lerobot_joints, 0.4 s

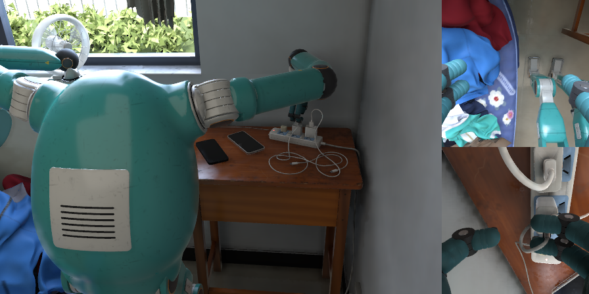R joints 77 76 -58 74 84 -74 -143, 591 -458 828, 16 -5 -99, -92 36 -17, 27, tips 0 -23 129, 12 22 131, -12 21 130. L joints 96 93 -76 134 -85 78 -26, 367 277 892, 0 0 -100, 1 -100 0, 95, tips 0 57 146, 12 -56 146, -12 -56 146. Torso joints 421. Base. Camera -945 -410 1585, 86 14 -50, 13 -99 -5
{"right_j1.pos": 76.6, "right_j2.pos": 76.0, "right_j3.pos": -58.1, "right_j4.pos": 73.8, "right_j5.pos": 83.6, "right_j6.pos": -74.3, "right_j7.pos": -142.5, "right_grip.pos": 21, "right_thumb_x.pos": 0.0, "right_thumb_y.pos": -22.5, "right_thumb_z.pos": 129.4, "right_index_x.pos": 11.5, "right_index_y.pos": 21.7, "right_index_z.pos": 130.8, "right_middle_x.pos": -11.5, "right_middle_y.pos": 20.9, "right_middle_z.pos": 130.3, "left_j1.pos": 96.3, "left_j2.pos": 93.0, "left_j3.pos": -76.2, "left_j4.pos": 133.8, "left_j5.pos": -85.4, "left_j6.pos": 77.9, "left_j7.pos": -26.4, "left_grip.pos": 76, "left_thumb_x.pos": 0.0, "left_thumb_y.pos": 56.7, "left_thumb_z.pos": 145.5, "left_index_x.pos": 11.5, "left_index_y.pos": -55.8, "left_index_z.pos": 146.3, "left_middle_x.pos": -11.5, "left_middle_y.pos": -55.8, "left_middle_z.pos": 146.3, "t1.pos": 421.0, "forward.pos": 0.0, "left.pos": 0.0, "turn_left.pos": 0.0}

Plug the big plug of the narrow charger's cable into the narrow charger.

{"right_j1.pos": 75.5, "right_j2.pos": 76.3, "right_j3.pos": -59.6, "right_j4.pos": 74.7, "right_j5.pos": 82.9, "right_j6.pos": -72.1, "right_j7.pos": -141.7, "right_grip.pos": 29, "right_thumb_x.pos": 0.0, "right_thumb_y.pos": -22.5, "right_thumb_z.pos": 129.4, "right_index_x.pos": 11.5, "right_index_y.pos": 27.7, "right_index_z.pos": 134.8, "right_middle_x.pos": -11.5, "right_middle_y.pos": 33.9, "right_middle_z.pos": 137.4, "left_j1.pos": 96.5, "left_j2.pos": 92.7, "left_j3.pos": -76.0, "left_j4.pos": 133.7, "left_j5.pos": -85.3, "left_j6.pos": 78.2, "left_j7.pos": -26.2, "left_grip.pos": 76, "left_thumb_x.pos": 0.0, "left_thumb_y.pos": 56.4, "left_thumb_z.pos": 146.3, "left_index_x.pos": 11.5, "left_index_y.pos": -56.2, "left_index_z.pos": 146.2, "left_middle_x.pos": -11.5, "left_middle_y.pos": -56.2, "left_middle_z.pos": 146.2, "t1.pos": 420.2, "forward.pos": 0.1, "left.pos": 0.0, "turn_left.pos": 0.0}
